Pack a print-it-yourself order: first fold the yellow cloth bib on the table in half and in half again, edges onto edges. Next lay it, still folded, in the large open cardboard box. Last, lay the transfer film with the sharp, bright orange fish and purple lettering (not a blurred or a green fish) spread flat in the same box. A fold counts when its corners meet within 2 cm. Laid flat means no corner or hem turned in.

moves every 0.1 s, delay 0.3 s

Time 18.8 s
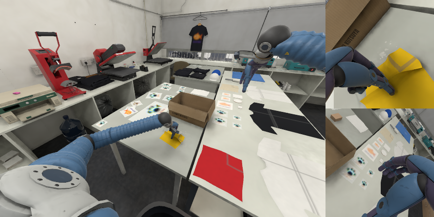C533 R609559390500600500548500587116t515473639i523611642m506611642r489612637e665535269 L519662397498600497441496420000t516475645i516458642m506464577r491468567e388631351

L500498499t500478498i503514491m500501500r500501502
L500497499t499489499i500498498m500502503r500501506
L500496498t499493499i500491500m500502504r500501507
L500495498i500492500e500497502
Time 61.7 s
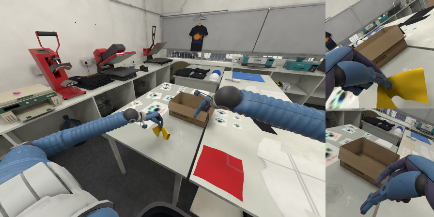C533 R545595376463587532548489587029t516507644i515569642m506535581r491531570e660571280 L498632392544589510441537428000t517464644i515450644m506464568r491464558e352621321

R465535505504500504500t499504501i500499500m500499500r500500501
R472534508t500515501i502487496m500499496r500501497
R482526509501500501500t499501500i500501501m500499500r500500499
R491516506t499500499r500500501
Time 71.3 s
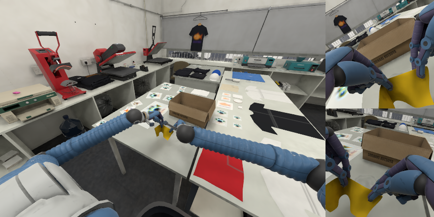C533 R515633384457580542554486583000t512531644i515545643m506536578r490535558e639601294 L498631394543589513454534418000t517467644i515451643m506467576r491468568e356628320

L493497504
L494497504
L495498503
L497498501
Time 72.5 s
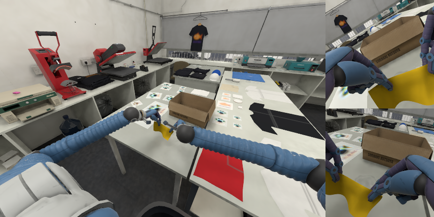C533 R515633384457580542554486583000t512531644i515545643m506536578r490535558e639601294 L493631397543589513454534418000t517467644i515451643m506467576r491468568e353624319

hold
hold
hold
hold
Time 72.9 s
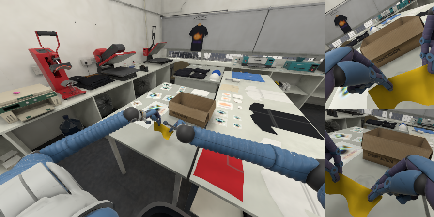C533 R515633384457580542554486583000t512531644i515545643m506536578r490535558e639601294 L493631397543589513454534418000t517467644i515451643m506467576r491468568e353624319

hold
hold
R501499498498500501500 L498500501499500501500
R501501499497500501500 L496503503496501502500
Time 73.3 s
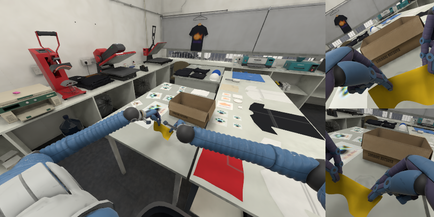C533 R515633384457580542554486583000t512531644i515545643m506536578r490535558e639601294 L493631397543589513454534418000t517467644i515451643m506467576r491468568e353624319

R502507499495501501500 L495509505494501504500
R502513500493501502500 L496516505492501505500
R503516501492501502500 L499519505491502506500
R504515503491501503500 L502519506489502506500
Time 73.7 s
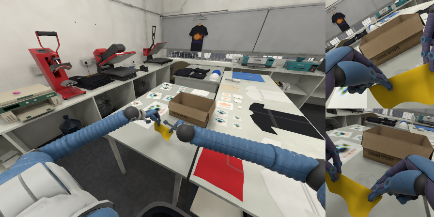C533 R515634384456581539555490583000t512531644i515545643m506536578r490535558e638602294 L492633399540591509453529417000t517467644i515451643m506467576r491468568e352621322

R506514506491501503500 L505517508488502507500
R508513510490500503500 L508514512488502507500
R511512514490500503500 L511511516489502507500
R513509515491500503500 L513510516489502507500
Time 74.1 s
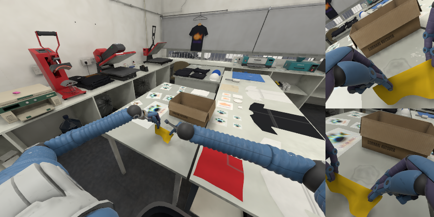C533 R516642385453584529556503583000t512531644i515545643m506536578r490535558e638604294 L492642401532594493449511415000t517467644i515451643m506467576r491468568e356619329

R509505509494500501500 L509505510493502505500
R504500502498500500500
hold
hold
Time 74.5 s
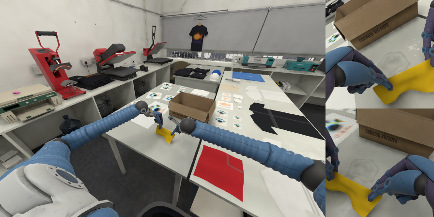C533 R519647390451585518556515582000t512531644i515545643m506536577r490535558e637603294 L496647406523595478446494416000t517467644i515451643m506467576r491468568e366623338

hold
hold
L501499500
hold
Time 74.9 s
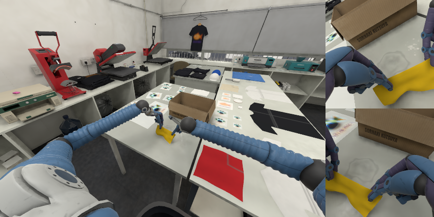C533 R519647390451585518556515581000t512531644i515545643m506536577r490535558e637603294 L496646406523595478446494416000t517467644i515451643m506467576r491468568e367623338

hold
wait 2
R505498505498500501500 L504499505497500502500
R510498511495500502500 L509499512495501504500
R513500516494500502500 L513501517493501505500
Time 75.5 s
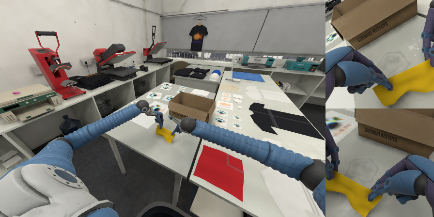C533 R519647390451585518556515581000t512531644i515545643m506536577r490535558e637603294 L496647406523595478446494416000t517467644i515451643m506467576r491468568e367623338

R514503518494500502500 L514504519493501505500
R515507518494500502500 L515508519493501505500
R515511518494500502500 L515510519493502505500
R515514518494500502500 L515513518493502505500
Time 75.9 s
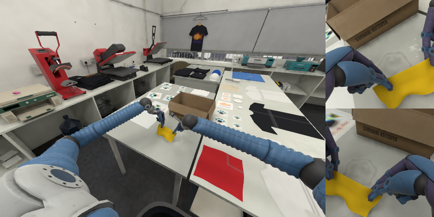C533 R523648395449585512556522580000t512531644i515545643m506536577r490535558e636601295 L500648411518594470446484418000t517467644i515451643m506467576r491468568e377626346

R514515517494500502500 L514515517494501505500
R513514515495500501500 L512514515495501505500
R511512513496500501500 L510512513495501504500
R508509509497500501500 L508509509497501503500
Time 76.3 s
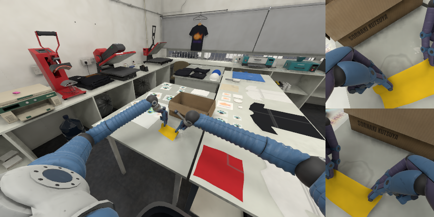C533 R528653403446584504555531578000t512532644i515545643m506536577r490535558e634602297 L505653419510591460445471421000t517467644i515451643m506467576r491468568e391629353

R506506505498500501500 L505506506498500502500
R504502502 L503502502499500501500
R502499500 L501499500
hold
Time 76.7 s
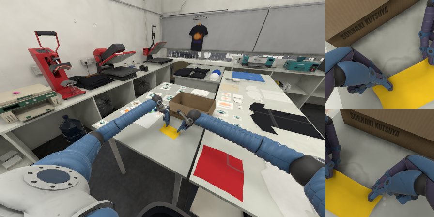C533 R532659408445583499554537576000t513532644i515546643m506536577r490535558e632603297 L509659424505588454446463424000t517467644i515451643m506467576r491468568e399630357

hold
Ri506468481m501500497
Rt504522498i504480487r501499502 Lt498501500i500499499r500501501
Rt503501501i501503496m501499501r501498506 Lt498510500i500489499m500500503r500501502
Rt502486501i500517499m501499502r501496511 Lt498517500i500483499
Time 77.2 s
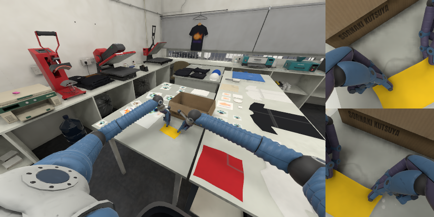C533 R532660409445583499554537576000t513532644i515546644m506536577r490535558e632603298 L509659425505588453446462425000t517467644i515451643m506467576r491468568e399630357

Rt501483500i500521499r500497510 Lm500500503r500500502
Rt498484499i499518501m500500502 L501498498r500500501
Rt498493499i500507500m500501501
Ri500500501 Lm500498501
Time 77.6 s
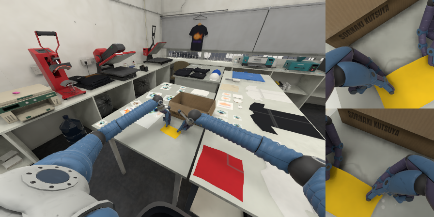C533 R532660409445583499554537576009t517523645i515561642m507533580r492531569e632603298 L509659425505588453446462425013t516479644i515435642m506468578r491469570e399630357

hold
Ri500499500 Lm501498501
hold
R501497500 L501497500
R502497501 L501497501m500499501
R503496502 L503496503
R504495504 L504495504
